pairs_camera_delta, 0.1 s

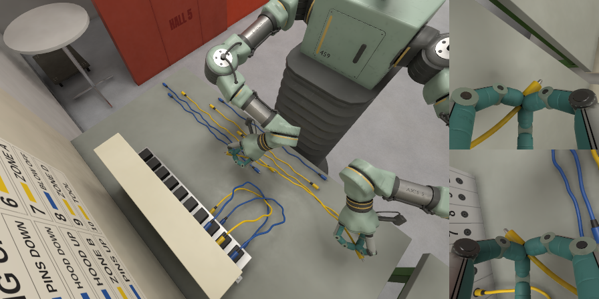R 33 20 827, -62 28 73, 77 41 50, 2, tips 0 -6 129, 10 3 133, -9 3 133. L 381 286 628, 18 92 36, 15 33 -93, 3, tips 0 7 129, 10 -4 133, -10 -4 133. Base. Camera 839, -3 -48 -88

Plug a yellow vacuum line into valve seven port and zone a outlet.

R: position x=+2 y=-15 z=-25 rotation rx=-0.4 ry=-7.8 rz=-15.4 grip=-2 thumb thumb_x=+0 thumb_y=+2 thumb_z=-1 index index_x=-10 index_y=-3 index_z=-7 middle middle_x=+11 middle_y=-4 middle_z=-7 | L: position x=-34 y=-44 z=-33 rotation rx=+1.3 ry=+9.7 rz=+18.1 grip=-3 thumb thumb_x=+0 thumb_y=-1 thumb_z=+0 index index_x=-10 index_y=+4 index_z=-7 middle middle_x=+10 middle_y=+4 middle_z=-7 | base forward=+0 left=+0 turn_left=+0.0
